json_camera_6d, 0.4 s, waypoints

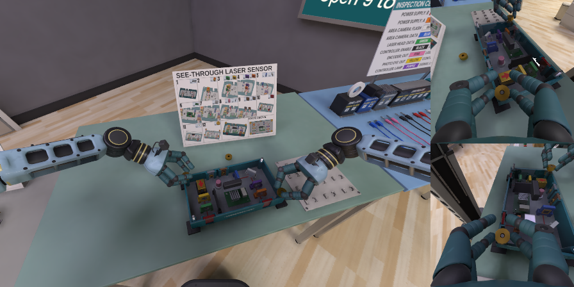R 200 140 506, -74 64 19, -42 -66 62, 15, tips 18 -17 129, 19 14 129, -19 20 131, -19 -19 130. L -91 95 547, 82 44 37, -9 73 -68, 18, tips 19 19 130, 19 -16 129, -19 -20 130, -19 20 131. Base. Head 0 47. Camera 548, 0 -68 -73
{"right": {"position": [0.200, 0.140, 0.506], "rotation": [-0.521, -0.380, -0.764, -0.421, -0.664, 0.618], "gripper": 0.015, "thumb": [0.018, -0.017, 0.129], "index": [0.019, 0.014, 0.129], "middle": [-0.019, 0.020, 0.131], "ring": [-0.019, -0.019, 0.130]}, "left": {"position": [-0.091, 0.095, 0.547], "rotation": [0.573, -0.521, -0.633, -0.088, 0.729, -0.679], "gripper": 0.018, "thumb": [0.019, 0.019, 0.130], "index": [0.019, -0.016, 0.129], "middle": [-0.019, -0.020, 0.130], "ring": [-0.019, 0.020, 0.131]}, "base": [0.000, 0.000, 0.000], "head": [0.001, 0.820]}

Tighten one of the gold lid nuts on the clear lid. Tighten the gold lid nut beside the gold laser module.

{"right": {"position": [0.200, 0.139, 0.506], "rotation": [-0.561, -0.478, -0.676, -0.195, -0.717, 0.669], "gripper": 0.000, "thumb": [0.018, -0.003, 0.124], "index": [0.019, -0.005, 0.120], "middle": [-0.019, -0.008, 0.117], "ring": [-0.019, 0.008, 0.117]}, "left": {"position": [-0.091, 0.096, 0.546], "rotation": [0.546, -0.425, -0.722, -0.312, 0.697, -0.646], "gripper": 0.000, "thumb": [0.019, 0.002, 0.123], "index": [0.019, 0.008, 0.117], "middle": [-0.019, 0.010, 0.115], "ring": [-0.019, -0.011, 0.115]}, "base": [0.001, -0.001, 0.001], "head": [0.002, 0.820]}
